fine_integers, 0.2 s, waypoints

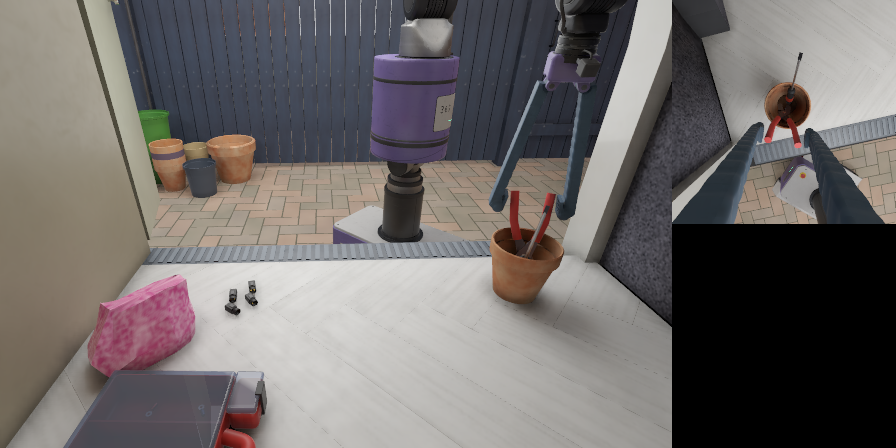R 565 -383 690, -3 7 -100, -91 -42 0, 107. Camera 758 -1225 1043, -60 64 -47, 73 68 0
56487,-38326,68961,-26174,16632,986,10695

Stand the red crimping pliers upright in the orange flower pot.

56590,-38067,71678,-26152,16659,1027,10695
